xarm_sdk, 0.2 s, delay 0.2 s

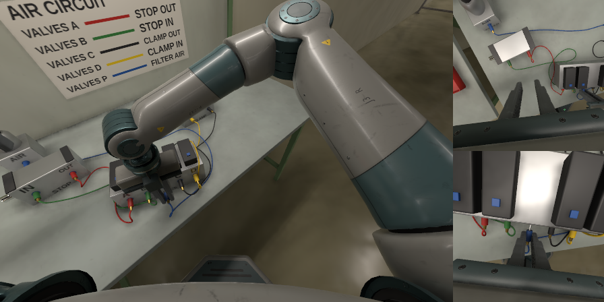R 338 182 846, -1 0 -100, 43 -90 0, 13. L 343 480 1058, 0 0 -100, 50 -86 0, 30. Base. Camera 130 5 1318, 63 1 -77, 2 -100 0
right.set_servo_cartesian([337.5, 182.3, 846.0, -179.8, 0.5, 25.5])
right.set_gripper_position(83)
left.set_servo_cartesian([343.1, 480.2, 1058.0, -180.0, 0.0, 30.3])
left.set_gripper_position(196)
base.move(0.0, 0.0, 0.0)

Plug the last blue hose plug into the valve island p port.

right.set_servo_cartesian([348.0, 188.7, 846.2, -179.8, 0.5, 25.5])
right.set_gripper_position(0)
left.set_servo_cartesian([343.2, 480.1, 1058.0, -180.0, 0.0, 30.3])
base.move(0.1, -0.1, 0.0)
